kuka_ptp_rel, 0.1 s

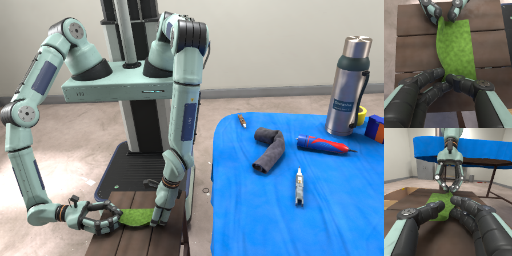R joints 23 107 1 51 33 87 -94, 563 18 474, 0 99 -10, 100 0 0, 10, tips 0 -18 176, 15 14 177, -15 16 177. L joints 10 73 -8 93 22 19 -42, 563 175 470, 0 -34 -94, -100 0 0, 0, tips 0 6 171, 15 -16 177, -15 1 171. Torso joints 405. Camera 1281 391 1277, -85 -8 -52, -6 100 -7

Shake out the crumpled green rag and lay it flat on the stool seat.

R: GRIP(29.0)
R: SET_thumb({thumb_x 0.0, thumb_y 3.4, thumb_z -0.1})
R: SET_middle({middle_x 0.0, middle_y -2.3, middle_z 0.4})
L: GRIP(29.7)
L: SET_thumb({thumb_x 0.0, thumb_y -2.7, thumb_z 0.0})
L: SET_index({index_x 0.0, index_y 1.9, index_z 0.5})
L: SET_middle({middle_x 0.0, middle_y -1.4, middle_z 0.6})
